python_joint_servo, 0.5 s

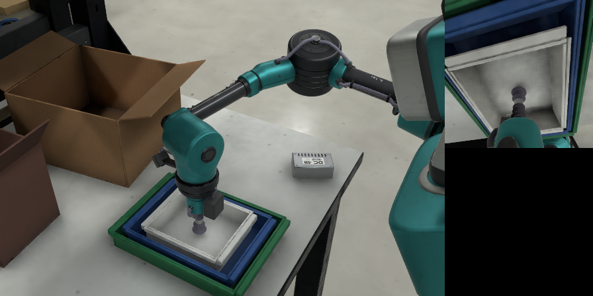R joints 127 10 -101 80 -81 81 -112, 442 50 24, 0 0 -100, 0 -100 0, 40. Torso joints 352. Camera 105 535 642, 41 -69 -60, -86 -51 0
arm.servo_j([2.218, 0.181, -1.769, 1.396, -1.418, 1.420, -1.950])
arm.gripper.move(0.040)
torso.move(0.352)

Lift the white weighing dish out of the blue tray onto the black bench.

arm.servo_j([2.191, 0.179, -1.783, 1.392, -1.439, 1.397, -1.949])
arm.gripper.move(0.000)
